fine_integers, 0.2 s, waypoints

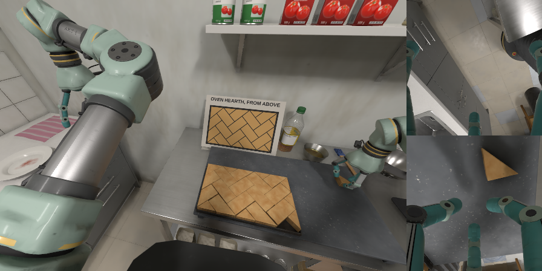R 526 -493 133, -1 0 -100, -75 -66 0, 37, tips 0 -27 146, 23 13 146, -23 13 146. L 485 433 380, 0 0 -100, 0 -100 0, 142, tips 0 82 147, 71 -41 147, -71 -41 147. Base. Camera 112 10 627, 77 11 -63, 14 -99 0
52629,-49258,13289,-28662,12857,132,3702,0,-2651,14621,2314,1323,14634,-2283,1320,14639,48526,43303,37952,-31411,6,25,14210,0,8201,14657,7109,-4104,14653,-7108,-4105,14653,0,0,0

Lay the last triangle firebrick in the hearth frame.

54209,-51401,13307,-29946,9461,0,3728,0,-2647,14626,2270,1320,14626,-2319,1357,14667,48513,43413,37917,-31421,15,20,14210,0,8202,14656,7110,-4105,14652,-7110,-4105,14652,-1,-5,-15
